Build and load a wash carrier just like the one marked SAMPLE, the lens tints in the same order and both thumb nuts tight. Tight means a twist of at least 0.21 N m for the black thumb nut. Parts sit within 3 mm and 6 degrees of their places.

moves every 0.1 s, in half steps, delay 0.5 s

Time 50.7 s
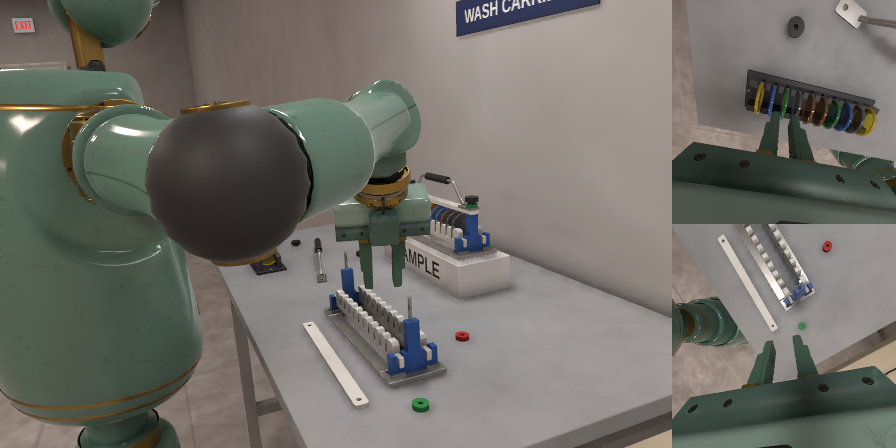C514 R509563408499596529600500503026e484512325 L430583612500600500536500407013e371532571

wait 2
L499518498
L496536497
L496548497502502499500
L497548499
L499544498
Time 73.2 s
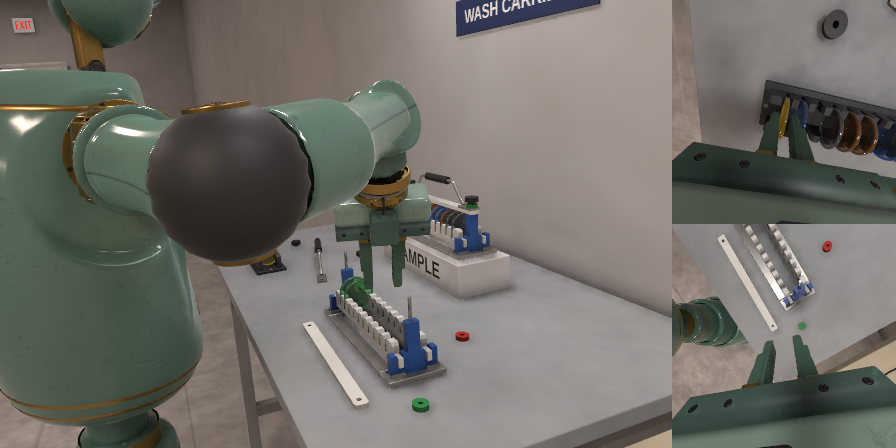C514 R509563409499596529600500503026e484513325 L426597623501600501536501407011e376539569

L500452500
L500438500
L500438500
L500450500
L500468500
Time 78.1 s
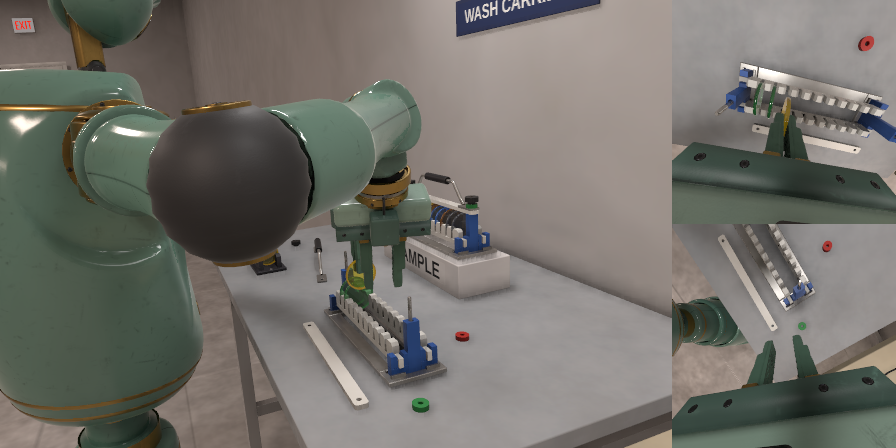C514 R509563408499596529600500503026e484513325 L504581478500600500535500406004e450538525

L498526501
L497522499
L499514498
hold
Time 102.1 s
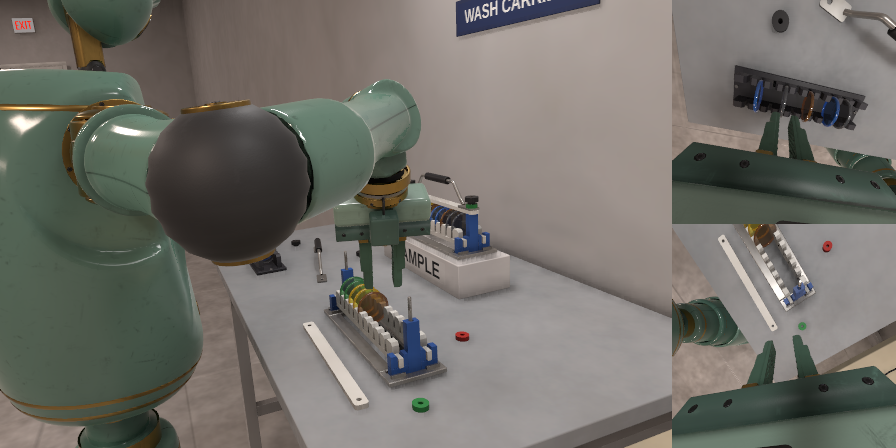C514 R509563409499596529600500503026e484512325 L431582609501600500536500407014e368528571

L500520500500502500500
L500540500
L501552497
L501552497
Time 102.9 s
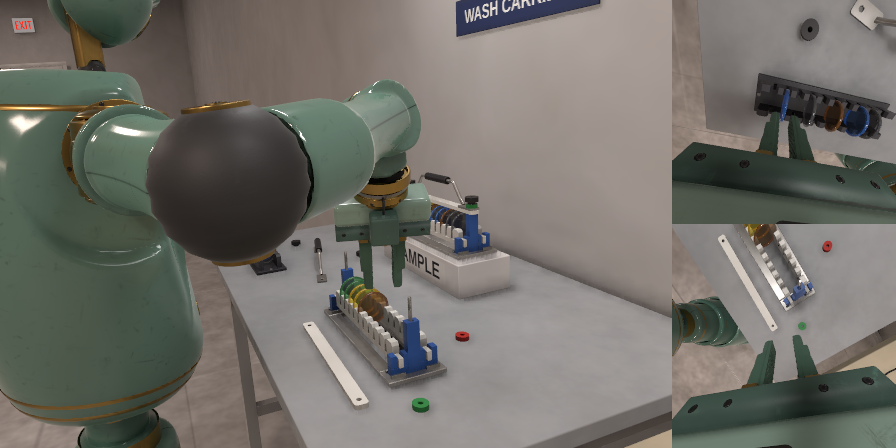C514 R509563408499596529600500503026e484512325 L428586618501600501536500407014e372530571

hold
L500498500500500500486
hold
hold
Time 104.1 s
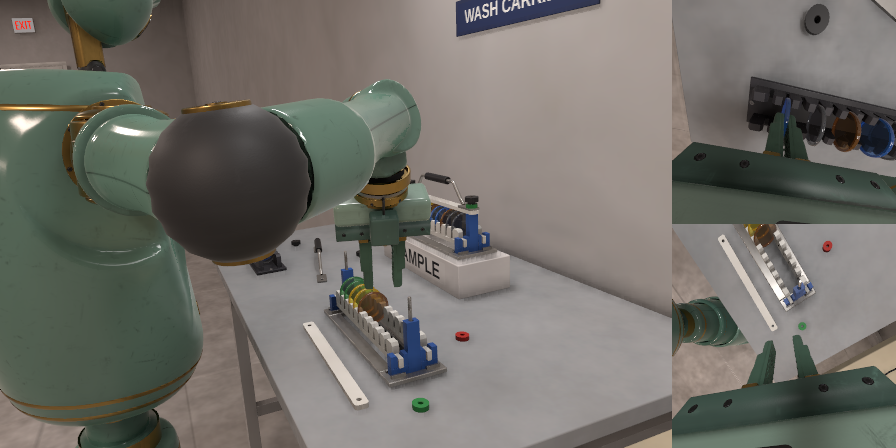C514 R509563409499596529600500503026e484512325 L428597618500600501536501407004e373534571

L500478500
hold
L500498500
hold
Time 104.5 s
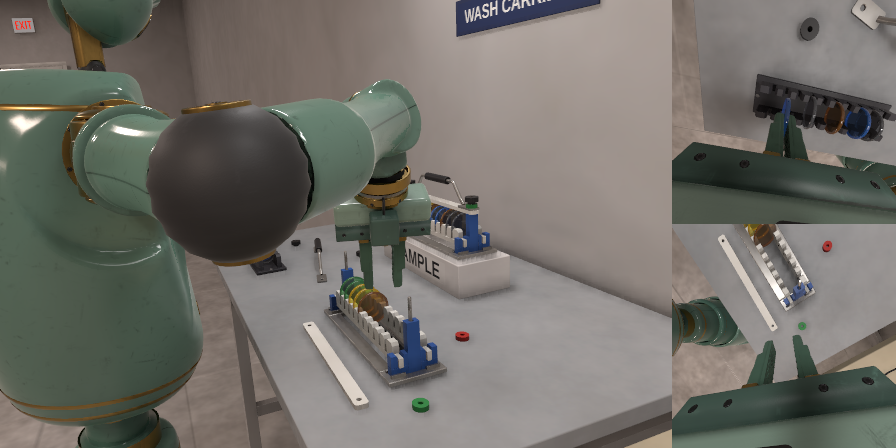C514 R509563408499596529600500503026e484512325 L428585618501600501535500407004e372531571

L501496497
L505486487500496500500
L514472469500492500500
L527464442500490500500
L540466418500486500500
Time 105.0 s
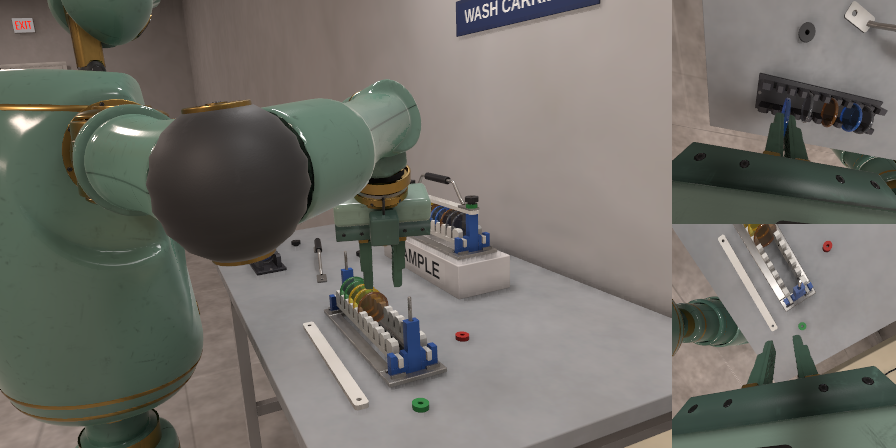C514 R509563409499596529600500503026e484512325 L428581618501600500535500407004e372529572

L549470400498482501500
L551472392497482499500
L553474391497482499500
L554476388497482499500
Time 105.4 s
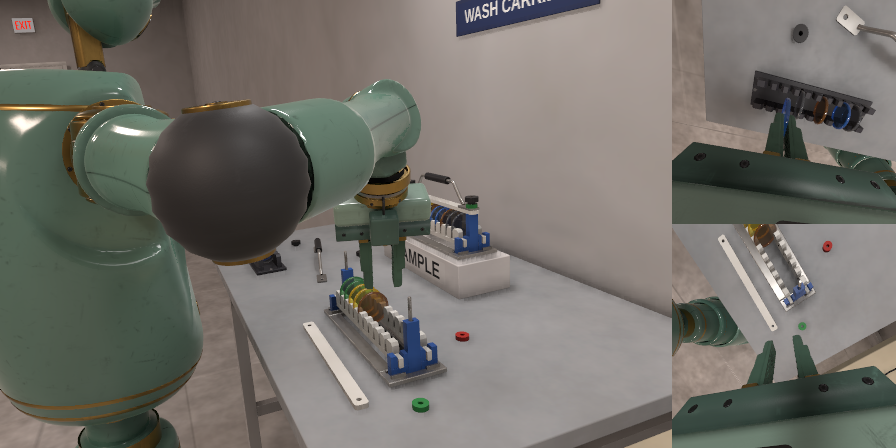C514 R509563409499596529600500503026e484512325 L430577613501600501539501408004e371528572

L554478388498482501500
L553478391498482501500
L555478390498480501500
L554476388497480499500
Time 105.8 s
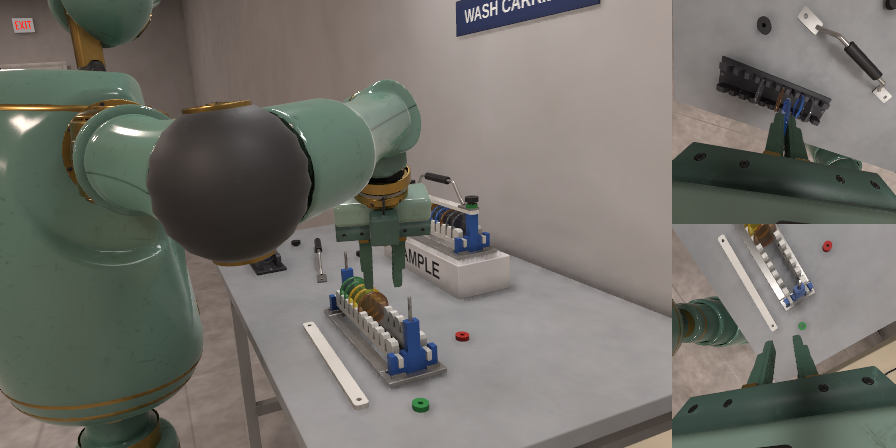C514 R509563409499596529600500503026e484512325 L441571592501600501550501414004e371526572

L554476388499482498500
L553478391499482498500e586488489
L553478391498482501500e590488482
L553478391498482501500
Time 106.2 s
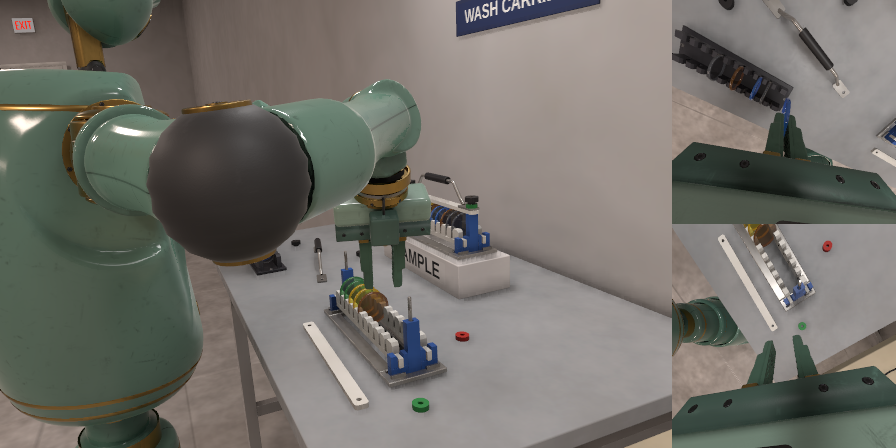C514 R509563409499596529600500503026e484512325 L452566569500600501562500421004e380525573

L550478397499482498500
L544480404499484498500
L535484427497488499500
L524488450497492499500e543492479
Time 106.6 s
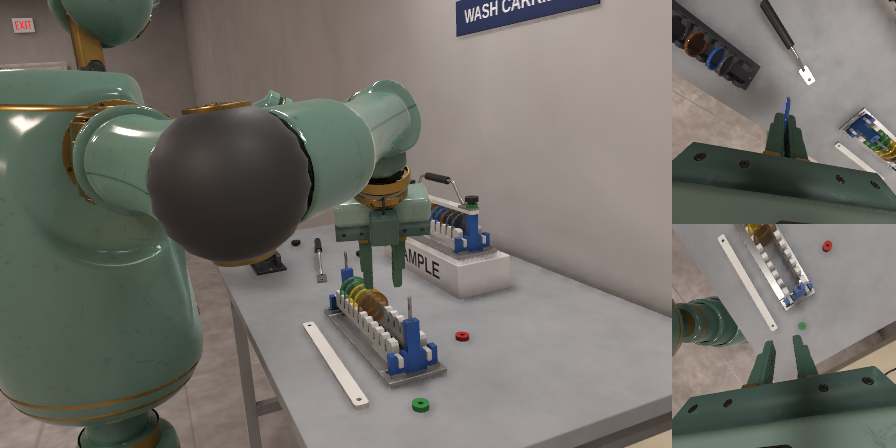C514 R509563408499596529600500503026e484513325 L464562546500600501572500431004e396523572

L512494474499496498500
L503498492
hold
hold
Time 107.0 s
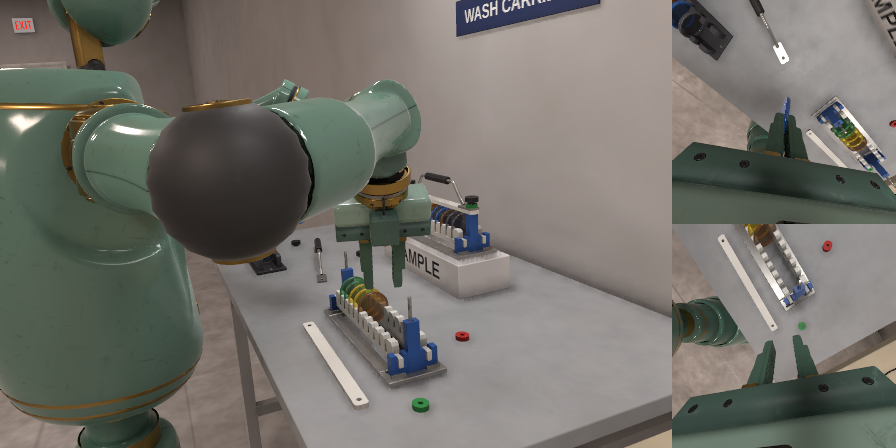C514 R509563408499596529600500503026e484512325 L474557525500600501580501440004e415517566

B500500499
B500500493
B500500481
B500500468
B500500455
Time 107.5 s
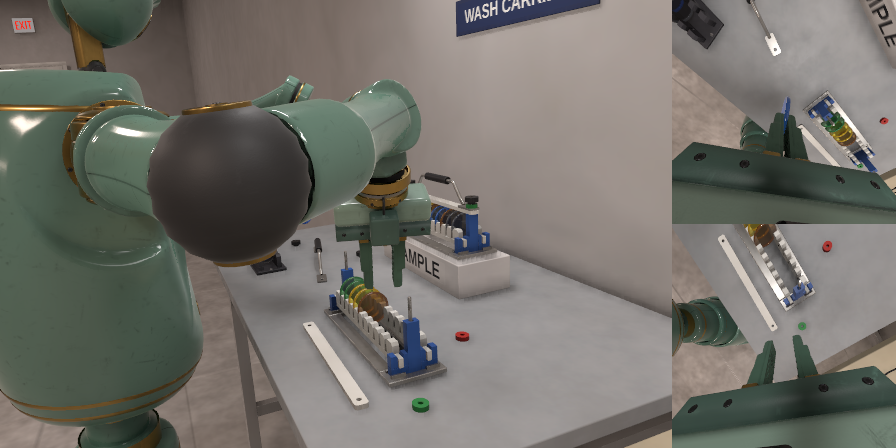C514 R509563409499596529600500503026e484513325 L477556520500600500582500442004e421516563

B500500444
B500500435
B500500428
B500500424
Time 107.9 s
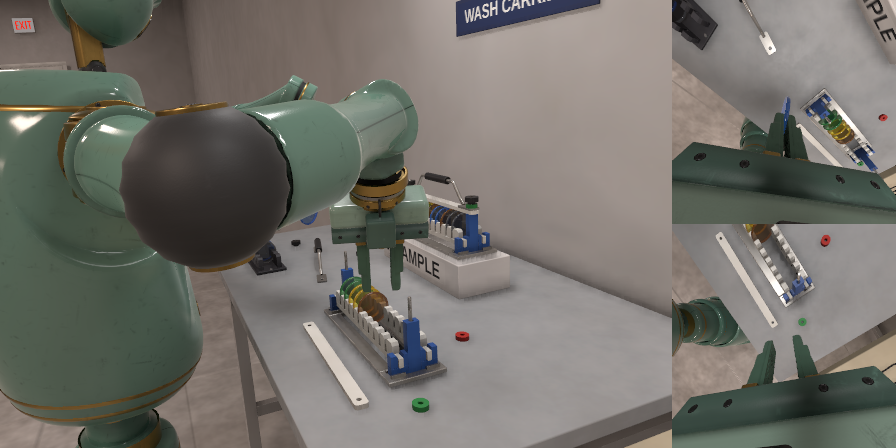C514 R508563404500596529600500499026e481513323 L480556517500600500579499439004e424516563

B500500424
B500500426
B500500430
B500500438
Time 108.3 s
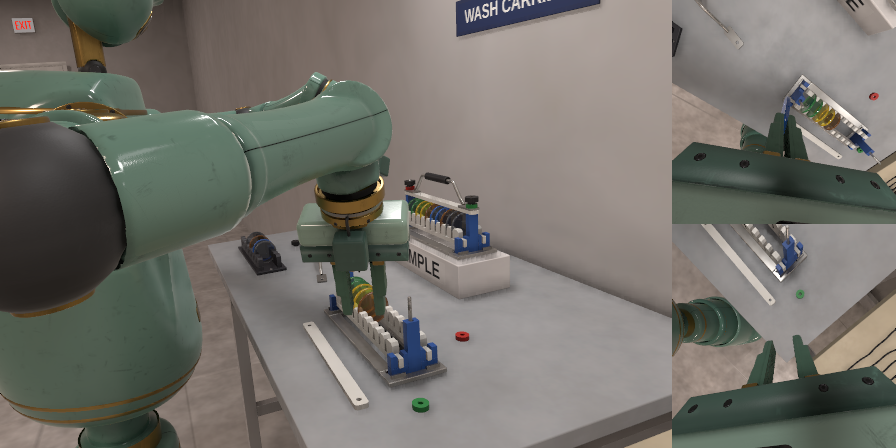C514 R501563386505596529598500481026e462513311 L493556502500600500568500426004e444516557

B500500447
B500500458
B500500470
B500500484
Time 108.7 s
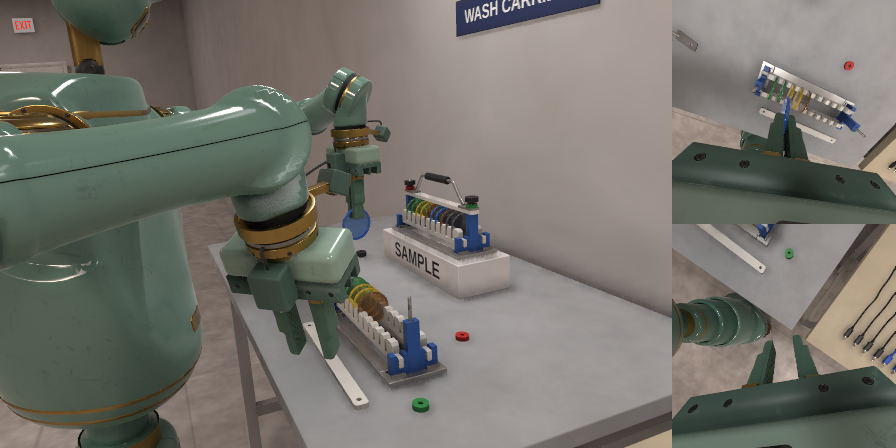C514 R487563365511596527592500460026e432513300 L505556479500600500550500413004e470516544

hold
hold
L500504500 B500500500
L499524498
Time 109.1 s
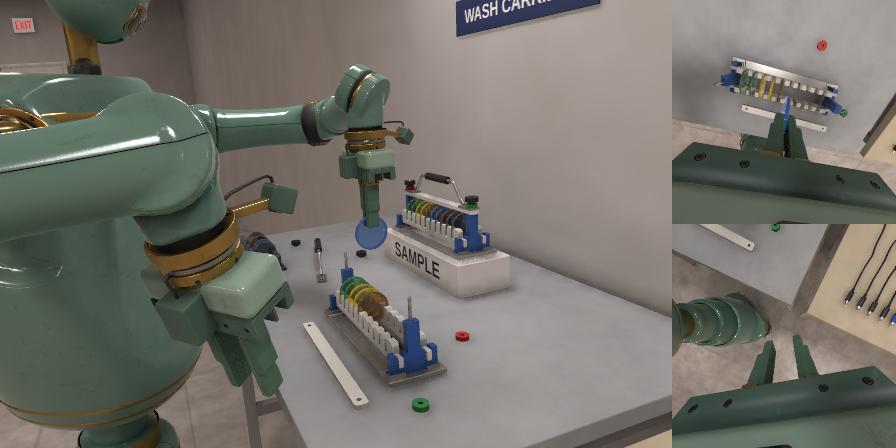C514 R476563352515596525585500447026e410513297 L510556463500600500537500407004e486516531

L496550497
L497580499
L498598501e488576499
L498588501e486572498
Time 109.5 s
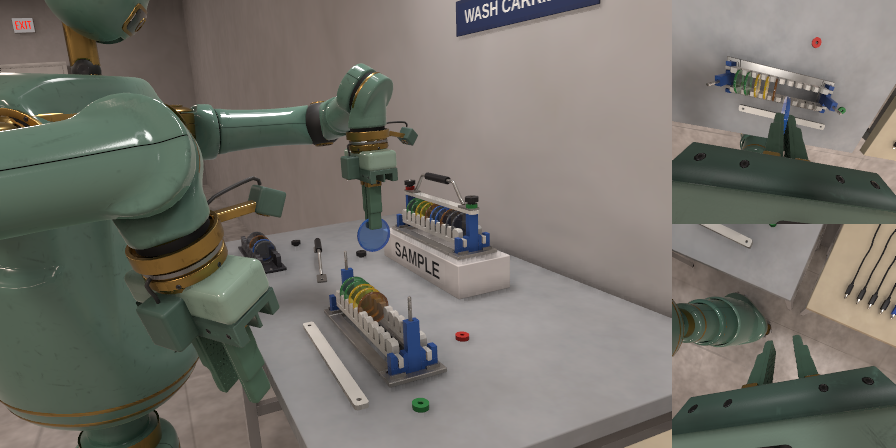C514 R474563351516596525584500446026e406513296 L511556461500600500535500406004e489516529

L499562498
L499532498
hold
hold
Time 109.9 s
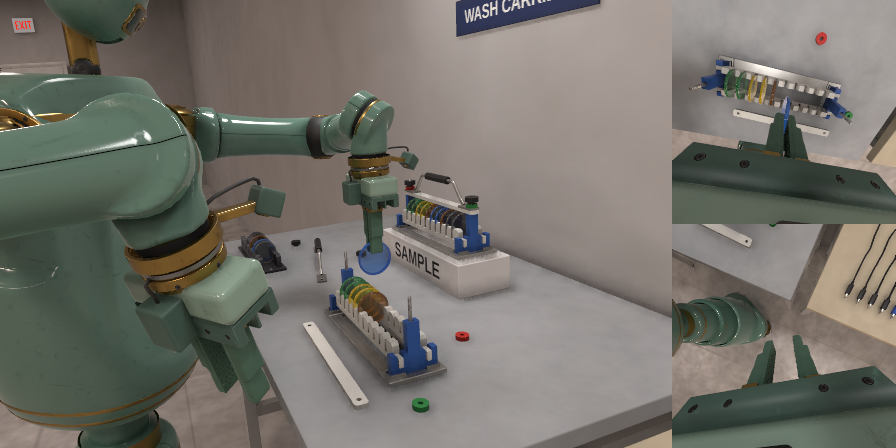C514 R474563351516596525584500446026e406513296 L511570461500600500535500406004e489523529

hold
hold
L499512503
L498524505
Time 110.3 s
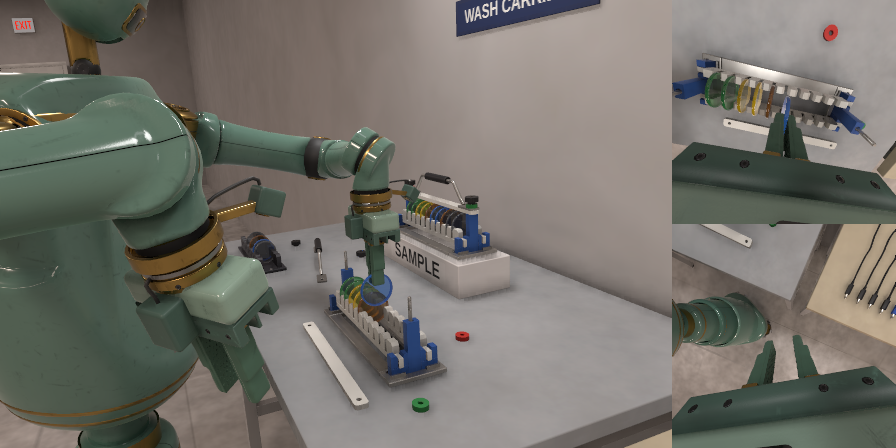C514 R474563351516596525584500446026e406513296 L511581461500600500535500406004e486534528

L498530505
L499530503
L500528500
L499528498
L497526499
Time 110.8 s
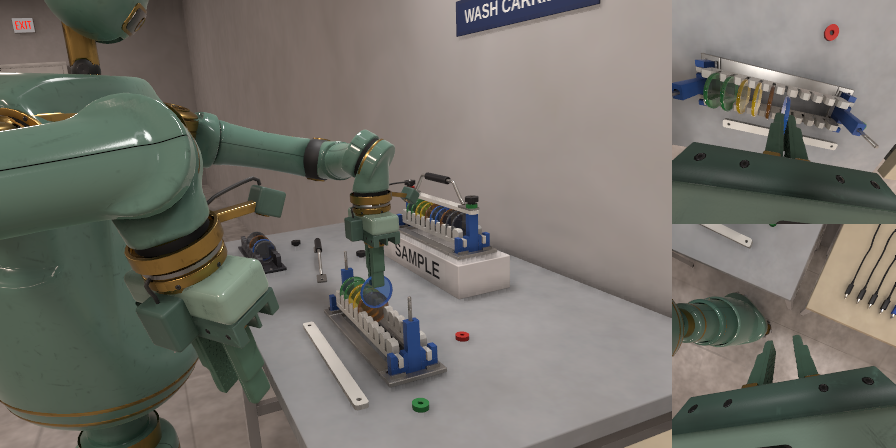C514 R474563351516596525584500446026e406513296 L511583461500600500535500406004e486535529

L498522501
L500512500
hold
hold
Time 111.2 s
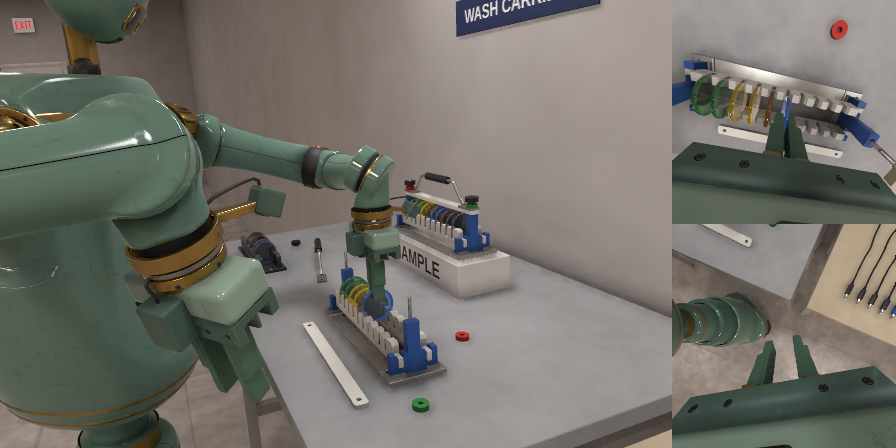C514 R474563351516596525584500446026e406513296 L511588462500600500535500406004e484539529

L498492501
L498476501
L498460501e505482502
L498454501e507478501
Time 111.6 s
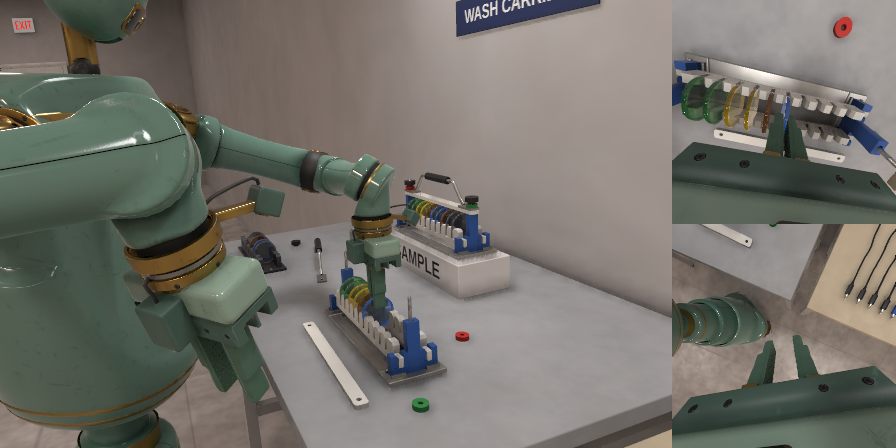C514 R474563351516596525584500446026e406512296 L511592462501600500535500406004e484541528

L500458500
L500466500
L500480500
hold
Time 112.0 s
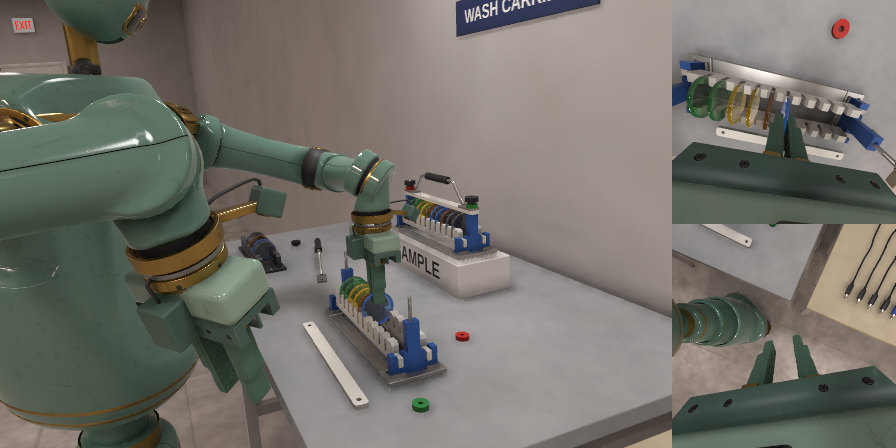C514 R474563351516596525584501446026e406513296 L511589462500600500535500406004e484539529

hold
hold
L498514501
L496528502
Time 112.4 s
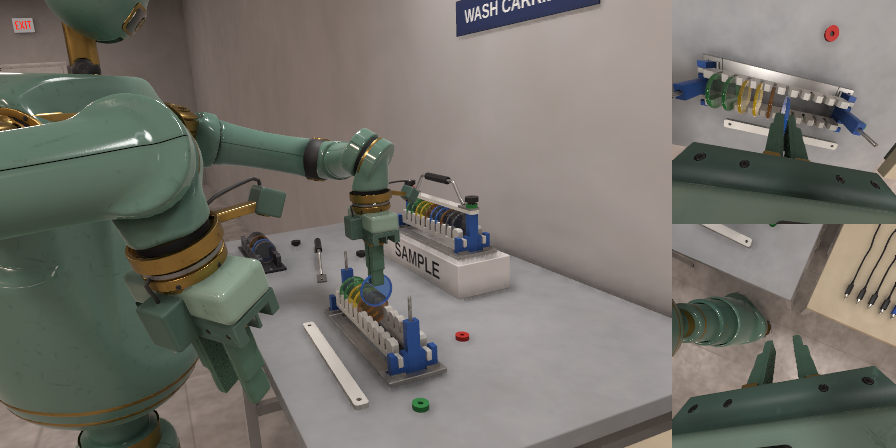C514 R474563351516596525584501446026e406512296 L511581462501600500535500406004e486535529

L498532501
L500530500
L499530498
L497528499
L498526501
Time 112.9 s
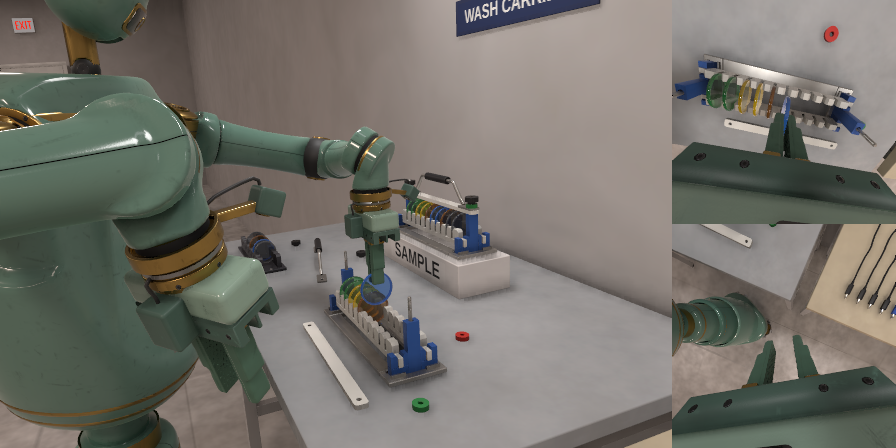C514 R474563351516596525584500446026e406512296 L511582462500600500535500406004e486535529

L500522500
L500512500
hold
hold
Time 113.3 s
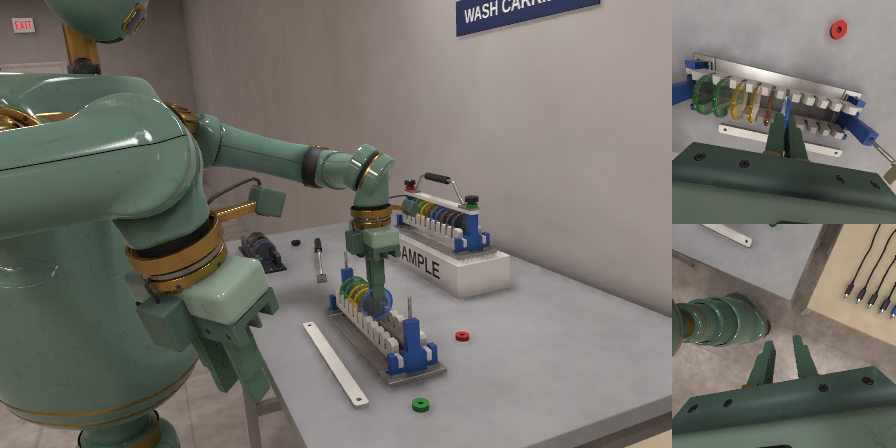C514 R474563351516596525584500446026e406512296 L510589462500600500535500406004e484539529

L497494499
L496478500
L498462501
L500454500
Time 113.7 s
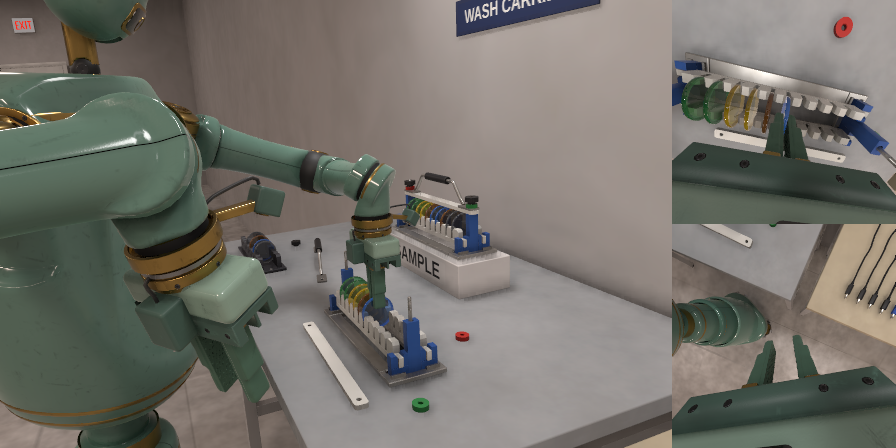C514 R474563351516596525584500446026e406512296 L511592462501600500535500406004e483541528

L501458502e507478501
L501466502
L500480500
hold
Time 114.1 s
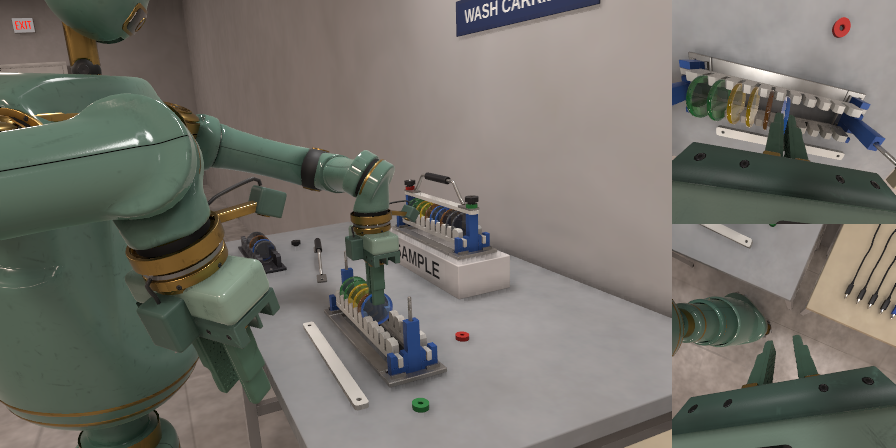C514 R474563351516596525584501446026e406513296 L510589462500600500535500406004e484540529

hold
hold
L498512501
L498526501500502500500
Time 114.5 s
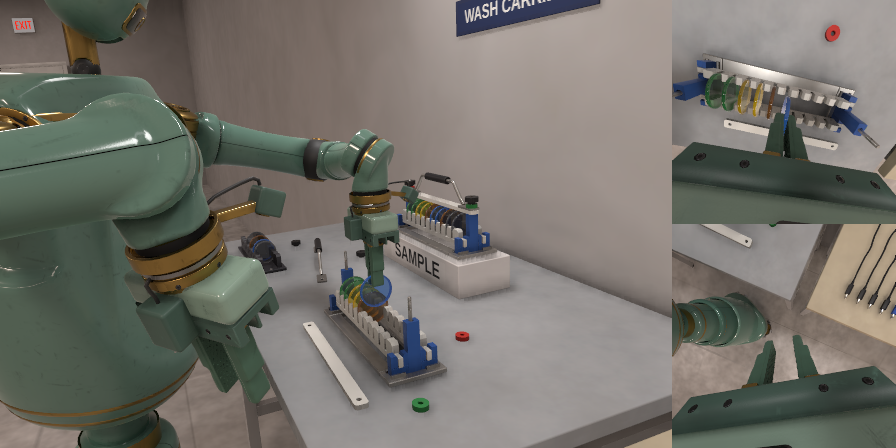C514 R474563351516596525584500446026e406512296 L510581462501600500535500406004e485535529

L498532501
L500530500
L500528500
L500526500
L498526501
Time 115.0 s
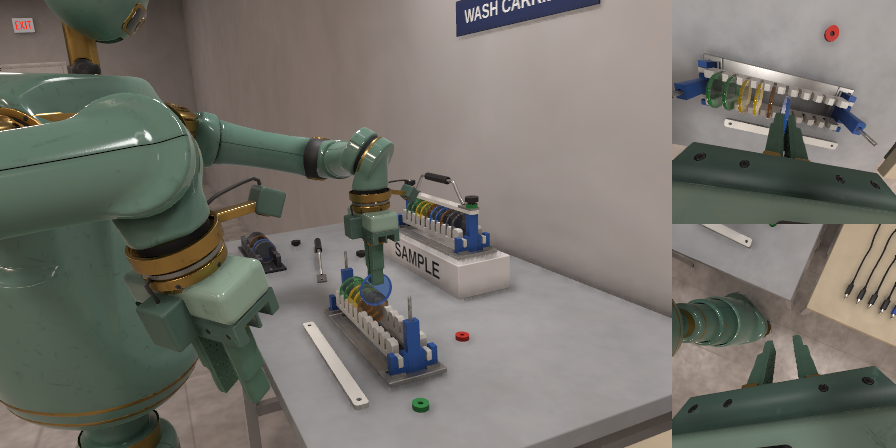C514 R474563351516596525584500446026e406512296 L510582462500600500535500406004e486535529

L498522501
L497512499
L497510499
L497510499498500501500
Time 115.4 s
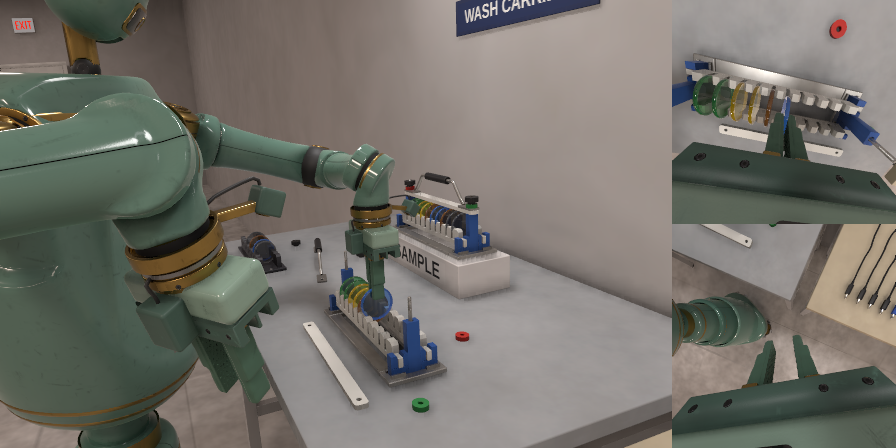C514 R474563351516596525584500446026e406512296 L510588462500600500534500406004e484539529

hold
hold
L497494499
L497478499
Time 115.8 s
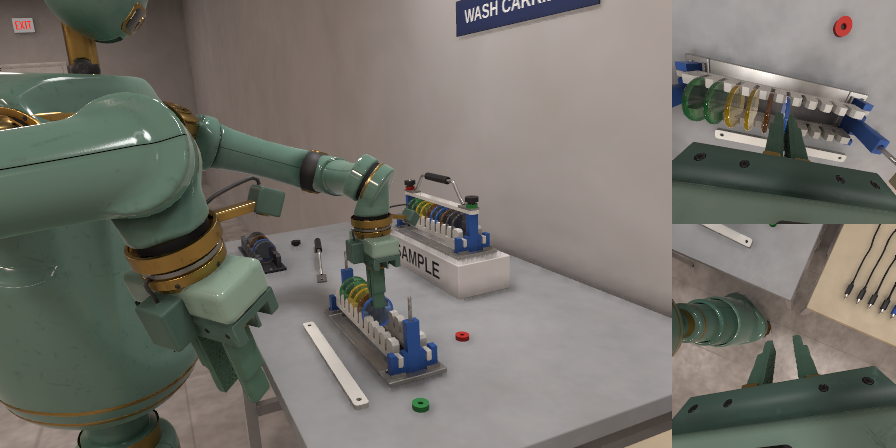C514 R474563351516596525584500446026e406512296 L511592462501600500534500406004e483541529

L498460501e507480501
L498454501
L500458500
L500466500
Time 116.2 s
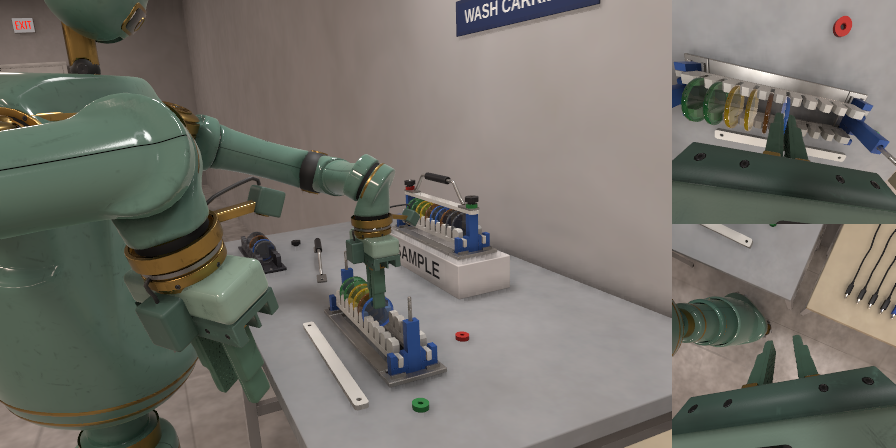C514 R474563351516596525584500446026e406512296 L511592462501600499534499406004e483541529

L501480502
hold
hold
hold
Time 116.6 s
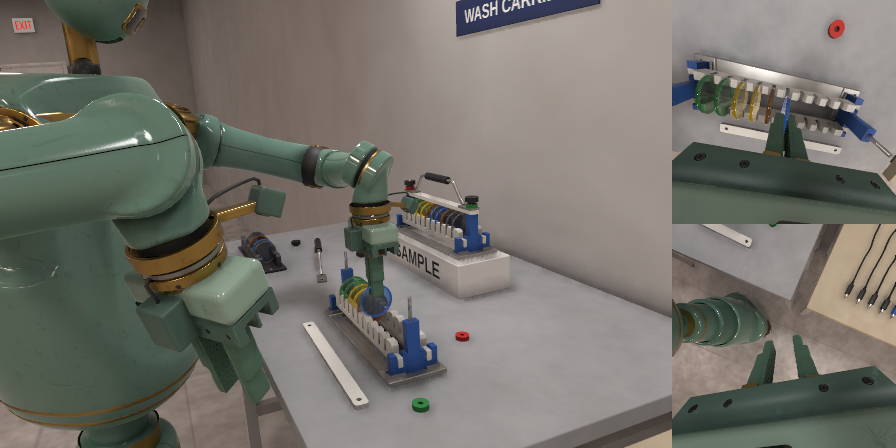C514 R474563351516596525584500446026e406512296 L510586462501600499534499406004e484538529

hold
hold
L497500499
hold
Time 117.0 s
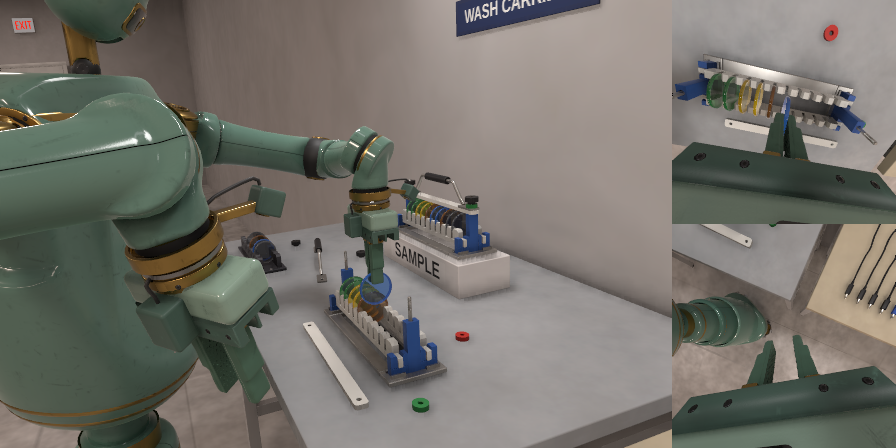C514 R474563351516596525584500446026e406512296 L510581462500600499534499406004e486534529

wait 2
L498512501502498499500
L500526500
L500532500
L500528500
L498528501
